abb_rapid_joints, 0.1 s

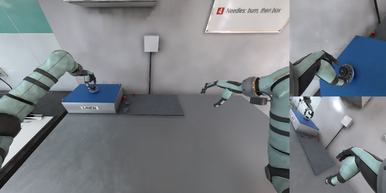R joints 46 44 17 117 107 -120 51, 514 -269 188, 20 26 -94, 86 41 30, 62, tips 13 2 105, 18 77 105, 3 77 105. L joints 77 58 -33 68 92 -93 42, 680 335 146, 0 0 -100, -100 9 0, 30, tips 13 -10 105, 13 -68 106, 6 -36 62. Torso joints 202. Base. Head 1 27. Camera 180 3 446, 79 2 -61, 2 -100 0
T_ROB_R: MoveAbsJ [46.2,44.2,16.7,116.7,107.0,-120.3,51.5], vmax, fine, tool0;
T_ROB_R: g_MoveTo 61.8;
T_ROB_R: Set_thumb [12.7,2.3,104.5];
T_ROB_R: Set_index [17.7,76.7,105.3];
T_ROB_R: Set_middle [3.4,76.6,105.3];
T_ROB_L: MoveAbsJ [76.8,58.2,-33.4,68.1,91.6,-92.7,41.6], vmax, fine, tool0;
T_ROB_L: g_MoveTo 30.0;
T_ROB_L: Set_thumb [13.2,-9.6,104.7];
T_ROB_L: Set_index [12.9,-68.3,105.6];
T_ROB_L: Set_middle [5.5,-36.3,62.0];
Set_torso [202.1];
Set_base [0.0,0.0,0.0];
Set_head [1.4,27.1];

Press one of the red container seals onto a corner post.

T_ROB_R: g_MoveTo 62.1;
T_ROB_R: Set_middle [3.6,77.2,105.3];
T_ROB_L: MoveAbsJ [78.8,58.0,-33.4,67.4,92.4,-94.3,40.4], vmax, fine, tool0;
T_ROB_L: Set_thumb [13.2,-9.6,104.6];
T_ROB_L: Set_index [12.8,-68.2,105.6];
T_ROB_L: Set_middle [5.5,-36.7,61.9];
Set_head [1.5,27.2];
